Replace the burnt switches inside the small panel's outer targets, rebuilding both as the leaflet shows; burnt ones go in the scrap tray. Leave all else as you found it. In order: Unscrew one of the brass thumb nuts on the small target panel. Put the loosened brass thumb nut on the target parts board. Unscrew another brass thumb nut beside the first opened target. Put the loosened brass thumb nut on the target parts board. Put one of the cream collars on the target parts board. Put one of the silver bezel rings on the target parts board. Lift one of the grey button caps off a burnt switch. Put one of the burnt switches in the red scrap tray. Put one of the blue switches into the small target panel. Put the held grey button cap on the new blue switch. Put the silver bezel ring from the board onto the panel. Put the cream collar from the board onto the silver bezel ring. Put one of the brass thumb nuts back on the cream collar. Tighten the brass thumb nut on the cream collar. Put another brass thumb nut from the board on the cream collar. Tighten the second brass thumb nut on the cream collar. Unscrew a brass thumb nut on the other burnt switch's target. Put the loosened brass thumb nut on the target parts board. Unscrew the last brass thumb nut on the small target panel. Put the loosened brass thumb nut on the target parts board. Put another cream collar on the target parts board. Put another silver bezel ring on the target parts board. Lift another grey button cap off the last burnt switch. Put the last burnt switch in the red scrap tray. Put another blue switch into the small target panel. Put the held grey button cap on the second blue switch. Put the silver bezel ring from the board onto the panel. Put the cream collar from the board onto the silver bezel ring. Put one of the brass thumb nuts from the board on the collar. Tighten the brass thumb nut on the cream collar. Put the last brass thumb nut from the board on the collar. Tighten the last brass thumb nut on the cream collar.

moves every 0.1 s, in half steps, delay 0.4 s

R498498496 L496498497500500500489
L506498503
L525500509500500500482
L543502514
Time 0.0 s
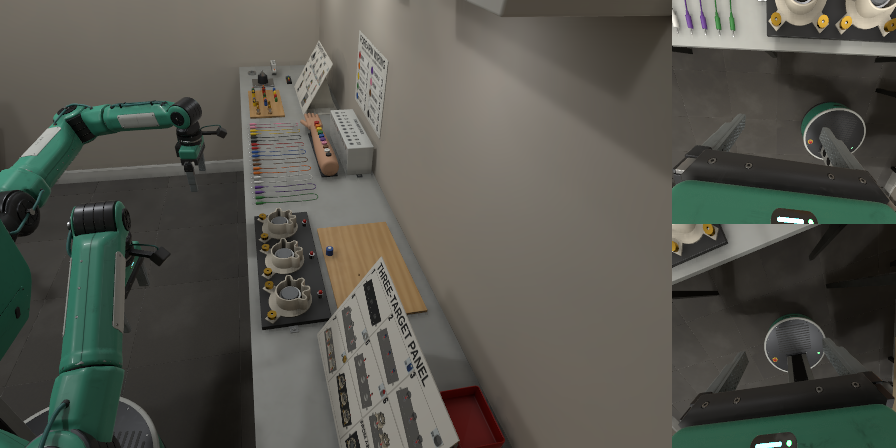C539 R405667386500600500507500400110e421646301 L399676519500600500507500400110e310640534

R499500498 L556502516500500500490
L564502519
L569502520501500497489
L572502521
L570500522501500497493
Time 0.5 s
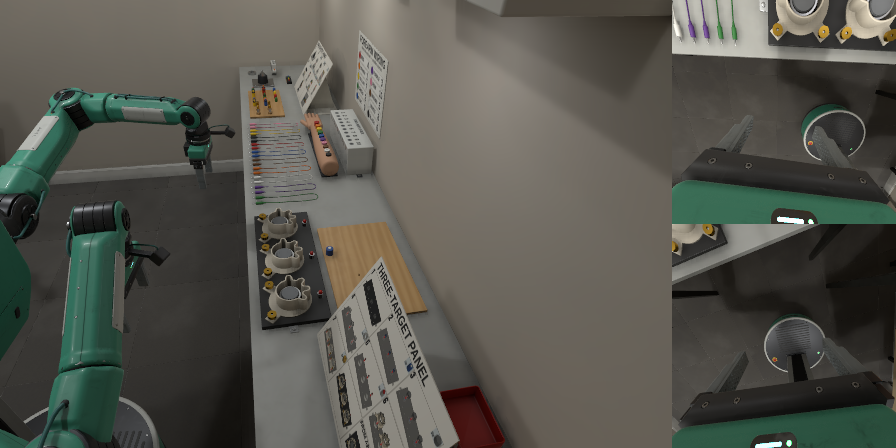C539 R405667386500600500507500400110e421646301 L406677521499600500507500400079e313627532

L569498520
L568500519
L560500516
L553500515
L533500512
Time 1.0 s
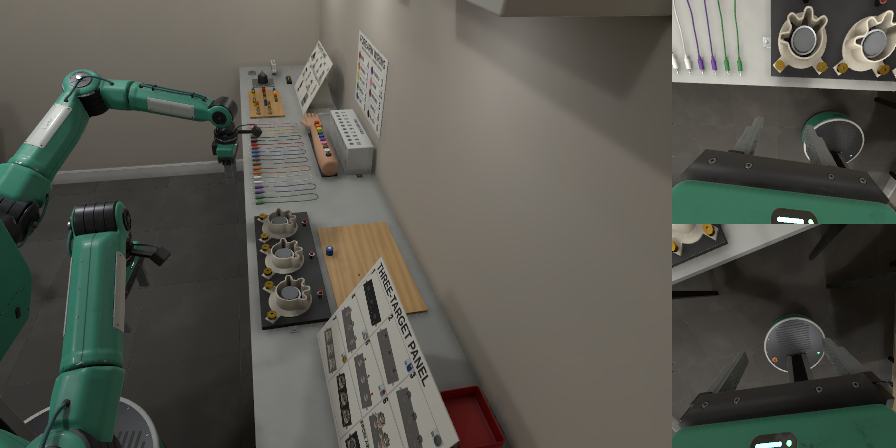C539 R405668386500600500507500400110e421646301 L425678527499600500507500400060e331612526

L513498504
hold
hold
hold
hold
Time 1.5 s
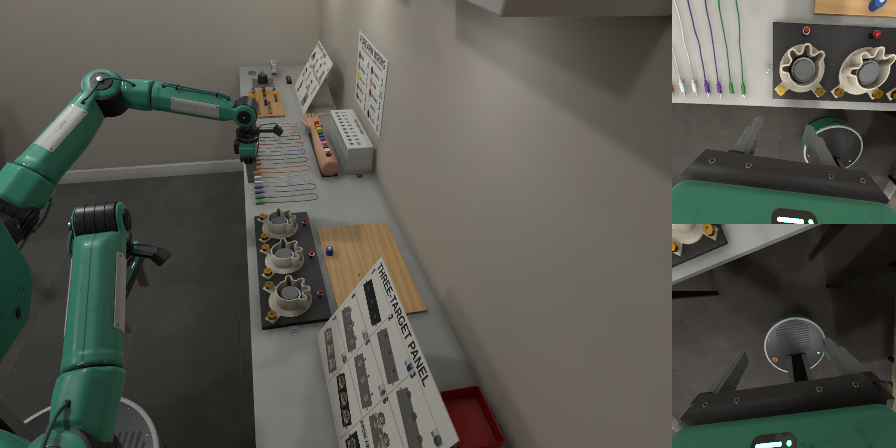C539 R405668386500600500507500400110e421646301 L439679531500600500507500400060e347609520

hold
L495494498
hold
hold
hold
hold
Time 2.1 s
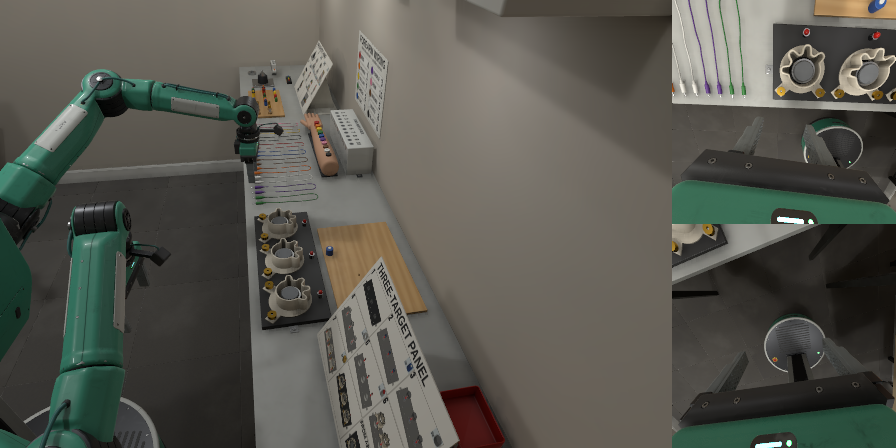C539 R405668386500600500507500400110e421646301 L439679531500600500507500400060e347609520

R496494497 L498494496
R496482497e500486500 L498482496e508486498
R499468498e500472500 L496466497e508470498
R499456498e500460500 L496454497e507460496
R496450497e499456503 L496448497e507460496
R496452497e501458502 L499452498e508460498
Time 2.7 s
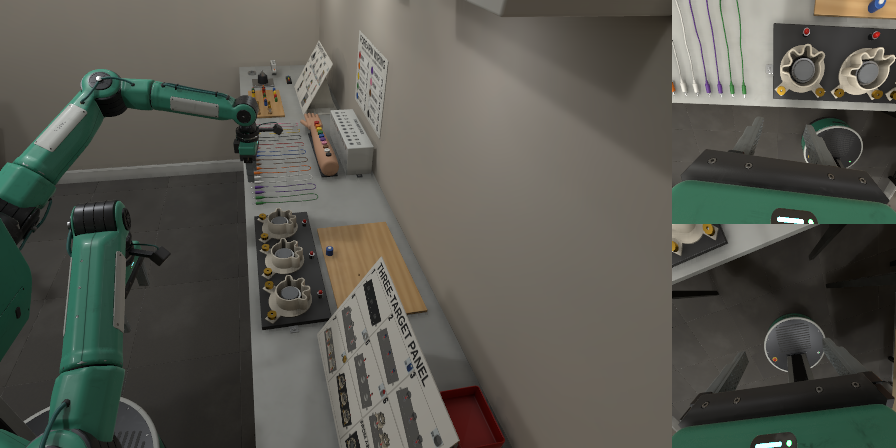C539 R405667386500600500507500400110e421646301 L439678531500600500507500400060e346609520

R499456498e501460502 L499454498e508458498
R499454498e500458500 L497454499e508456498
R496452497e500456500 L496450497e507456496
R496458497e500462500 L496456497e508462498
R498460496e500464500 L498458496e508462498
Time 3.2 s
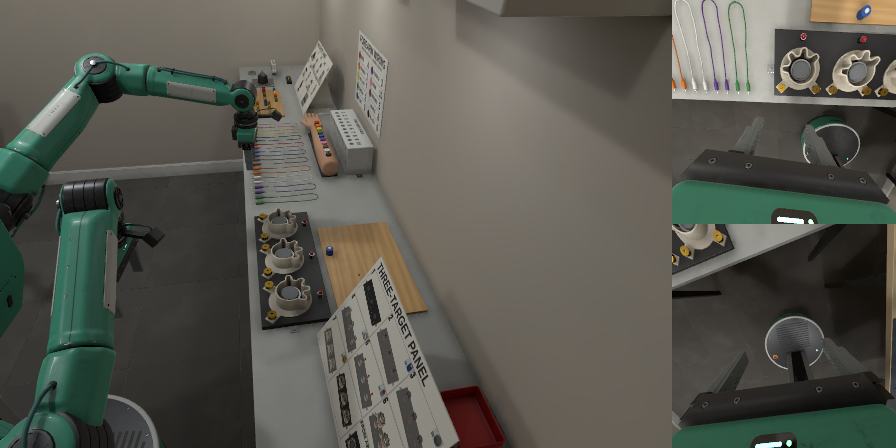C539 R405655386500600500507500400110e421636302 L439666531500600500507500400060e346599520

R499458498e500462500 L498458496e508460498
R499456498e501458502 L498454496e508458498
R496458497e500460500 L496456497e508458498
R496470497e499468498 L496468497e511464499
R496484497 L496482497e511480499
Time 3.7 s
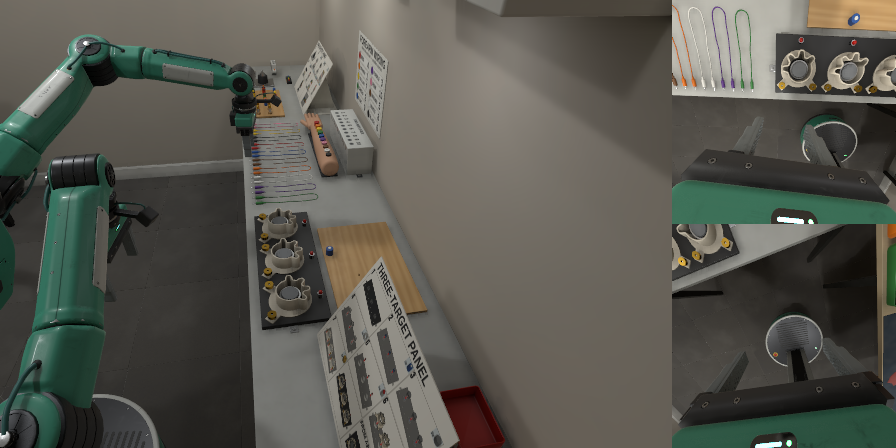C539 R405644386500600500507500400110e421624302 L439655531500600500507500400060e346588520

L497494499
hold
hold
hold
hold
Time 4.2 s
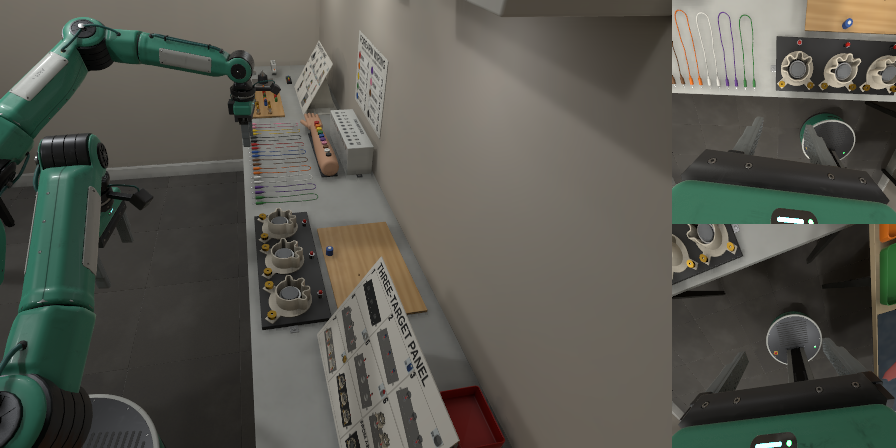C539 R404636386500600500507500400110e421615301 L439647531500600500507500400060e346578520

B502501501
R499498498 B508503504
B516506508
B524509511
B531512514
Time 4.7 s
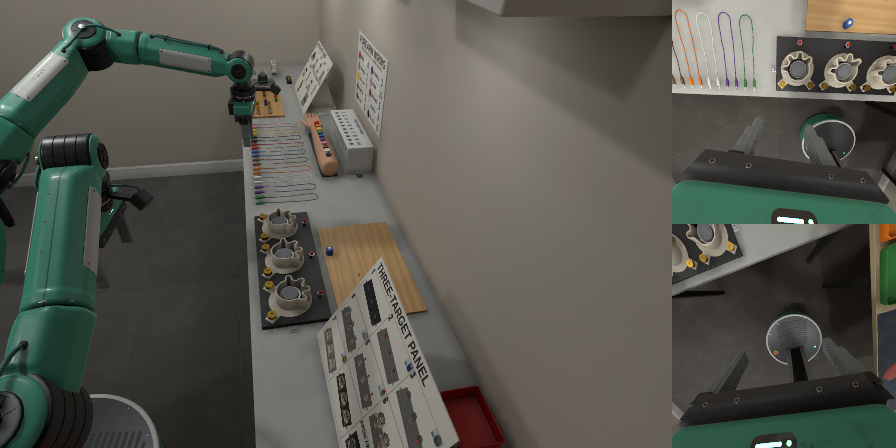C539 R404636386500600500507500400110e421615301 L439647531500600500507500400060e346578520

B537515517
B542518520
B548520523
B551521524
B554522525
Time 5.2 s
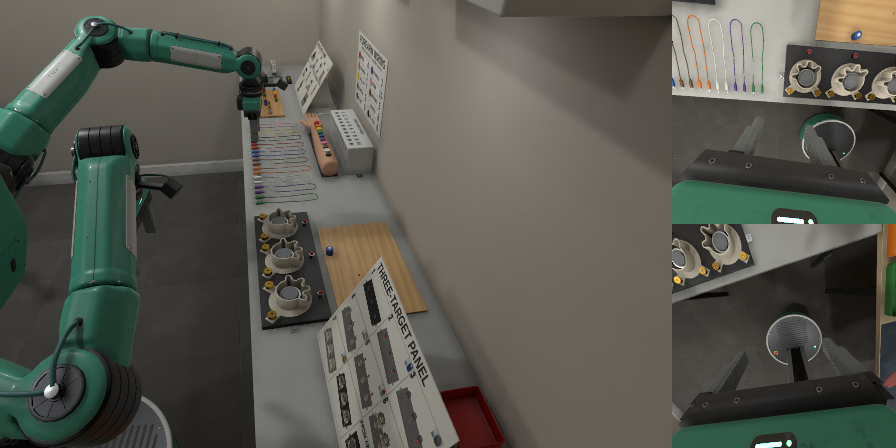C539 R416636396500600500511500401110e433615310 L444647542500600500511500401060e352578526

B557523527
B558523528
B556523526
B555523526
B553522525
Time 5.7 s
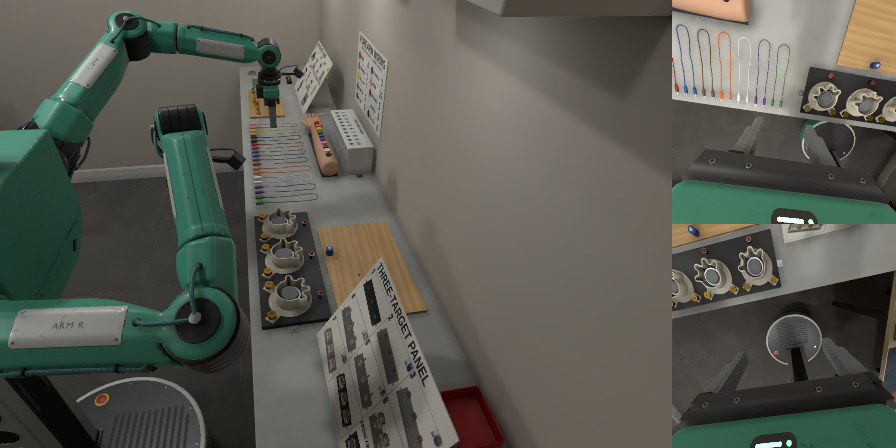C539 R438636419500600500520500402110e462615334 L454647567500600500519500402060e362578542

B549520524
B546519522
B541516519
B534513516
B527511513
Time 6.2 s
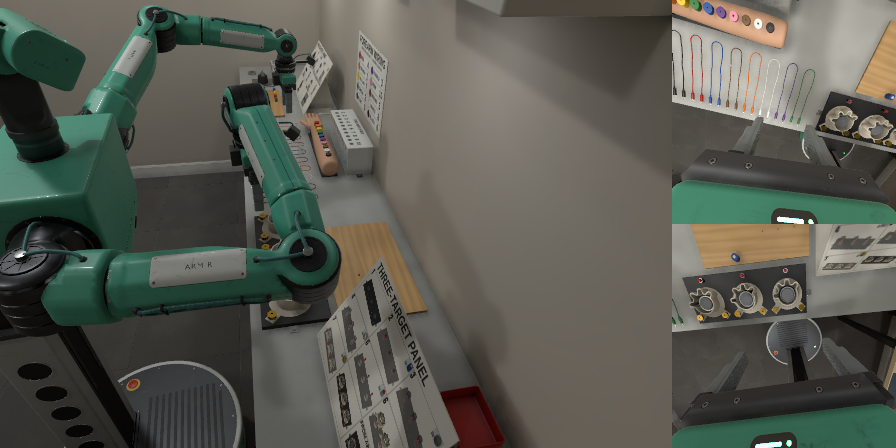C539 R463636450500600500530500405110e499615371 L463647599500600500530500405060e375578567

B520509509
B513505506
hold
hold
hold
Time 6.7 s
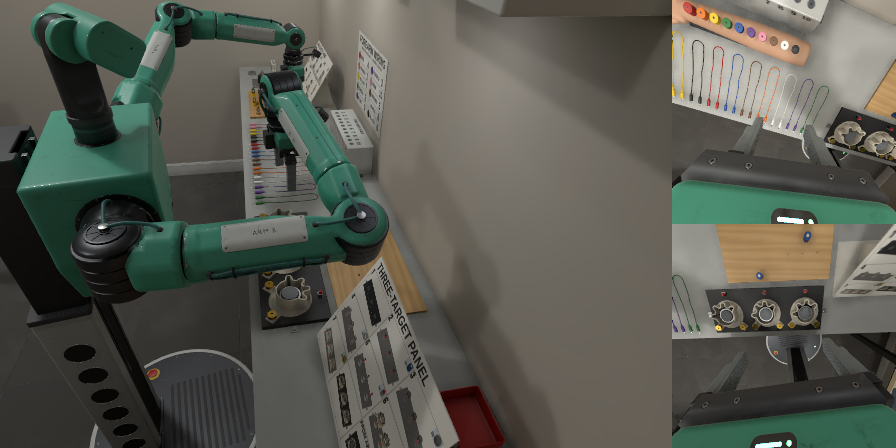C539 R475636466500600500535500406110e513615388 L466647615500600500535500406060e380578577

hold
hold
hold
hold
hold
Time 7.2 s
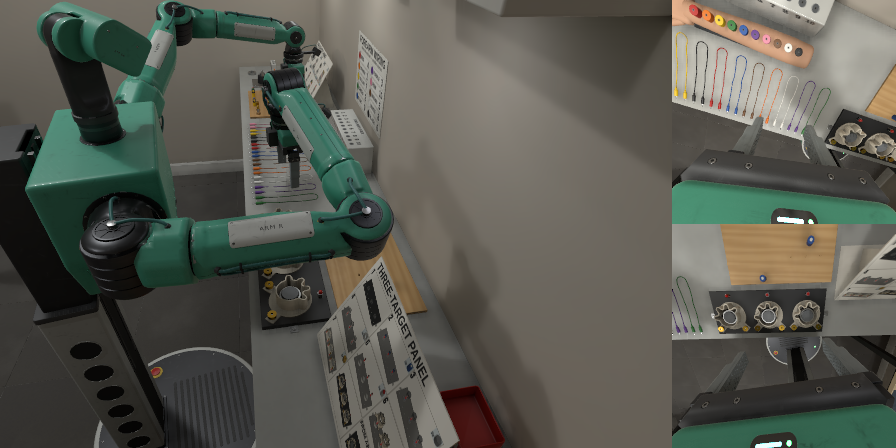C539 R475636468500600500535500407110e516615392 L466646617500600500535500406060e381578580

hold
hold
hold
hold
L495496498
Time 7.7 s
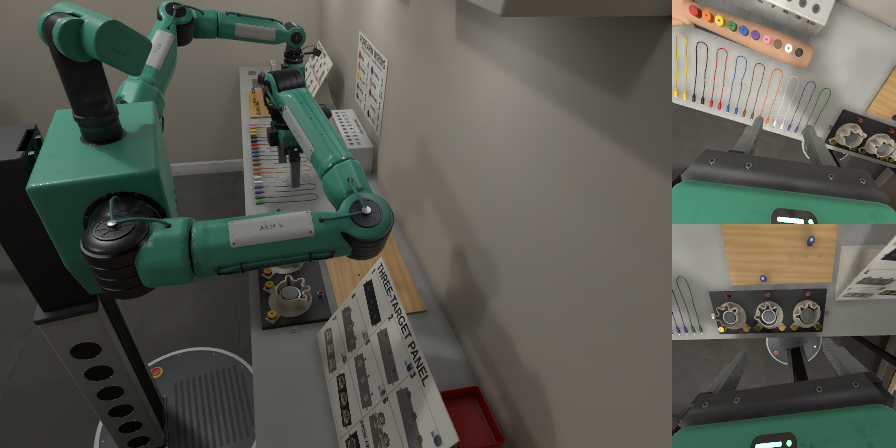C539 R476636469500600500536500407110e516615392 L466647617500600500535500406060e381578580

L487494500502498499500
L481494503503498501500
L476496506501496502500e495496498
L472496508501496502500e492494497
L467494510503496501500e484496499
L463494510503494501500e479498499
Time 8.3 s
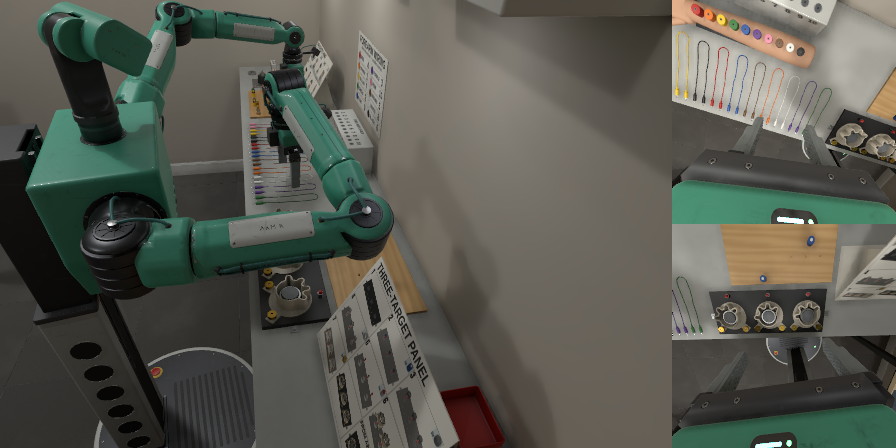C539 R476636469500600500536500407110e516615392 L465647618500600501536501407060e380578580

L457498509503494501500e477498499
L451500510504494503500e472498499
L448500509502492504500e470500500
L446504508501492502500e468502499
L443508507501492502500e465504498
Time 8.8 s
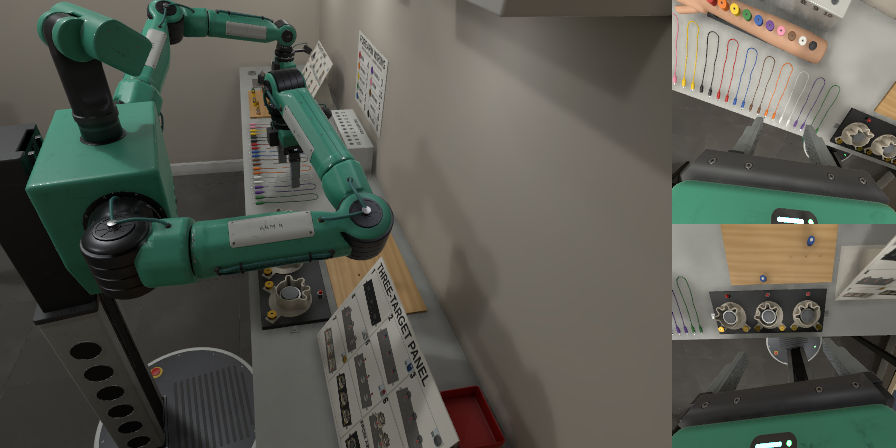C539 R476636469500600500536500407110e516615392 L457646621499600502540502408060e374577579

L441512504501492502500e463506499
L440516502499492503500e462510500
L440522497499492503500e460514501
L442526492499492503500e460516501
L444530488496492502500e462520500
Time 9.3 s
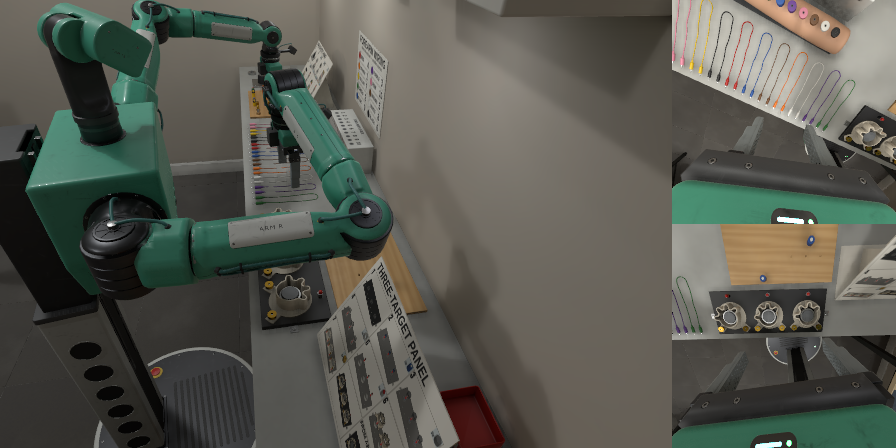C539 R476636469500600500536500407110e516615392 L441649624497600503547504412060e361578579

L449534484495494503500e462526500
L452540478495496503500e462530502
L457544470494496501500e462534502
L465546467494498501500e467538501
L473550460493500499500e471544504
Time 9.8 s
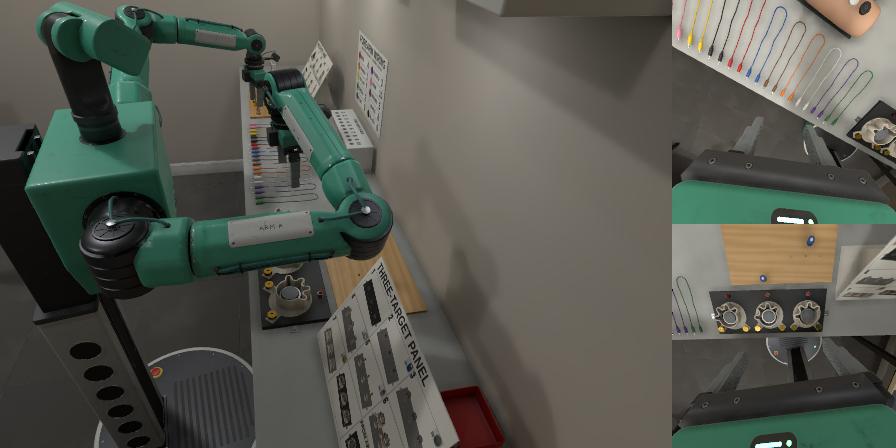C539 R476636469500600500536500407110e516615392 L428656623496600501553503415060e350581578

L480550454493502499500e473548505
L486552447491502500500e479554507
L495552442491504500500e484558508
L504550439490506498500e489558510
L512548433492508497500e496558509
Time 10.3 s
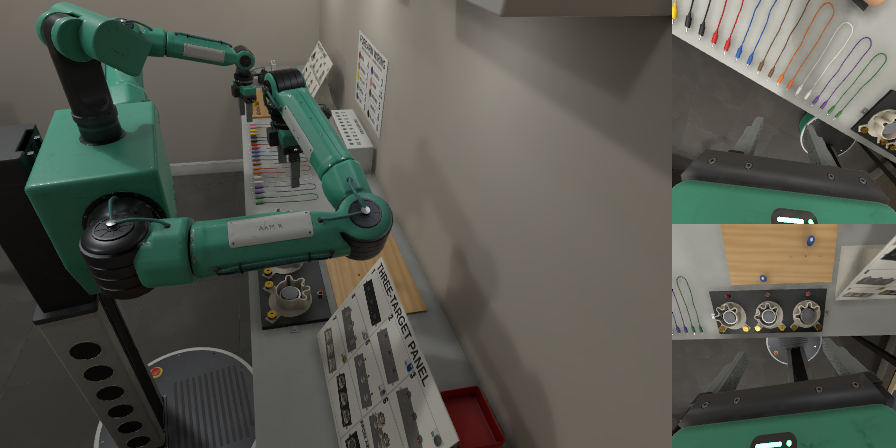C539 R476636469500600500535500407110e516615392 L419669615496600495554498416060e340590578

L518544430492510497500e500556509
L522540425492512497500e507556510
L527534425494514497500e513550511
L530530423495516498500e520548512
L535522423495516496500e524540512
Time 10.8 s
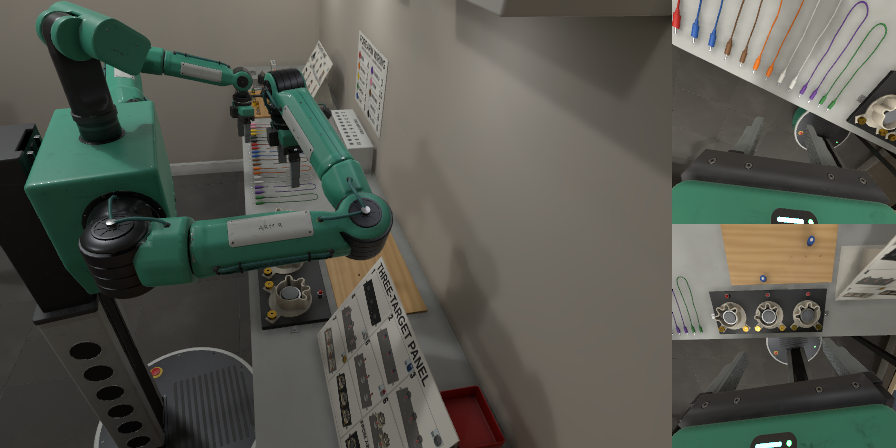C539 R476636469500600500536500407110e516615392 L419683599496599487549491414060e335603579

L532522423496516497500
L533514424498518496500
L533508424500520496500
L531504425500518496500
L527502430500518496500
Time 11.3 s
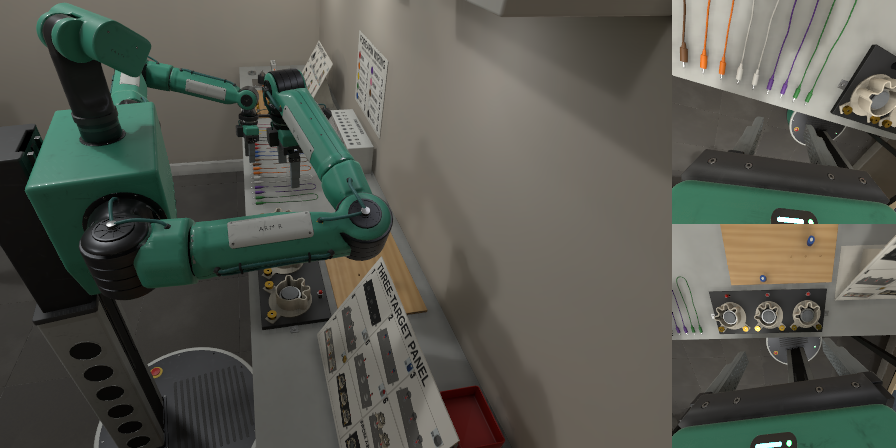C539 R476636469500600500535500407110e516615392 L428692579497598483537485408060e338615582

L524500433502520495500e537518510
L521496437503520496500e540506511
L520490442504518495500e542496512
L514492445505516497500
L513488448505518497500e540488511
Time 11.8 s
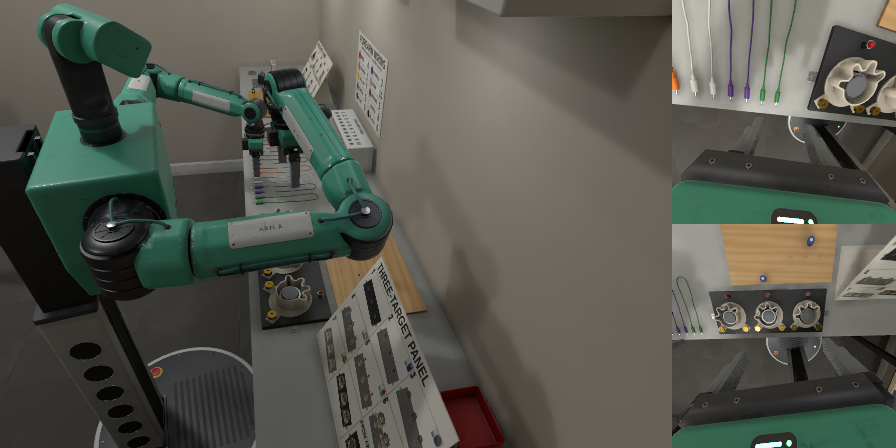C539 R476636469500600500535500407110e516615392 L436695560497599483520484403060e346624585

Re499498498 L509490452505516497500e540478508
L507488461505514497500e535480507
L504490464505514497500e532488506
L501488468505514497500e530486505
L500488470507512496500e527486504
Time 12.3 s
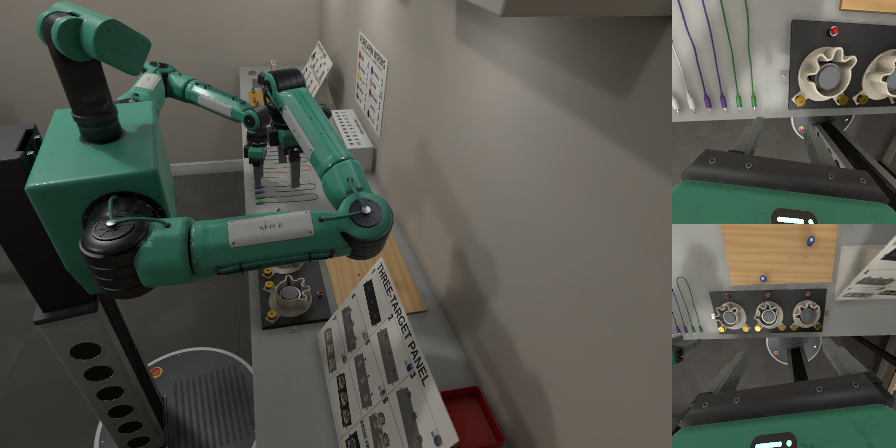C539 R476636469500600500535500407110e516615392 L441693545498599489502489401060e358622587

Re500502500 L499490476506510499500e524486503
Re500506500 L498492479506510499500e523486501
L498492483506510499500e519486501
L497492486504508498500e515488499
L497492486504506498500e513490500
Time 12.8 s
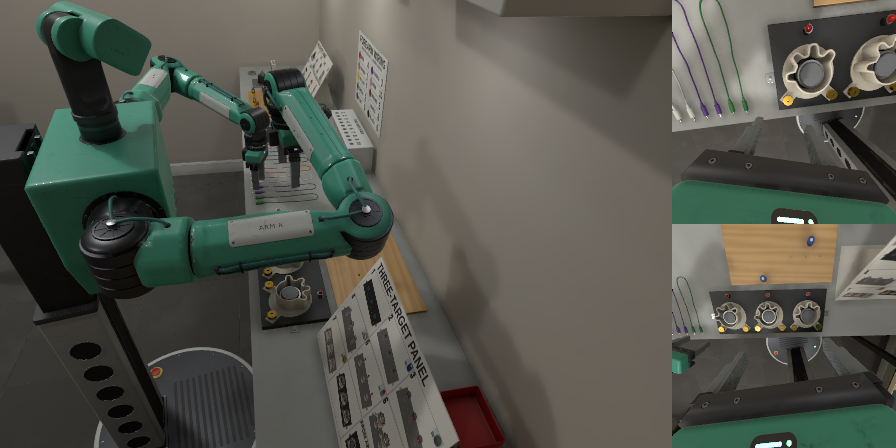C539 R476636469500600500536500407110e516615392 L442690538499600494491494401060e363619588

L496492488504504500500e514490502
L497494490504504500500e512494501
L498496492e510492502
hold
hold
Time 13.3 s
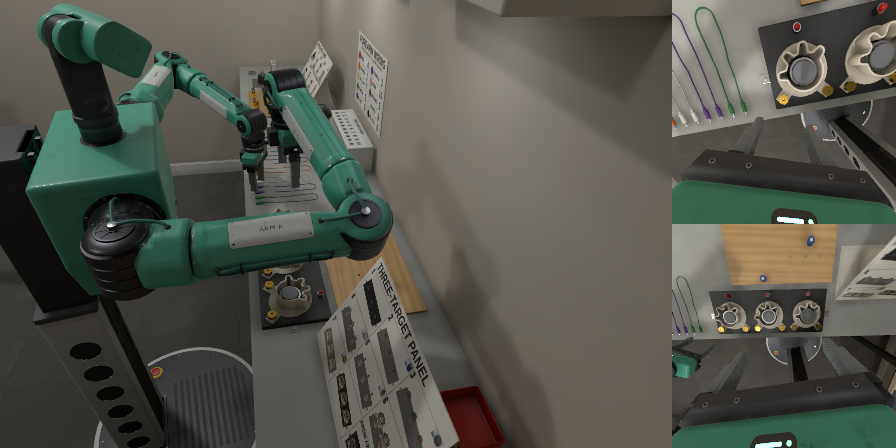C539 R476636469500600500535500407110e516615392 L441689534500600498483498401060e367615588

hold
hold
hold
L498498496500508500503
L498500496500514500497
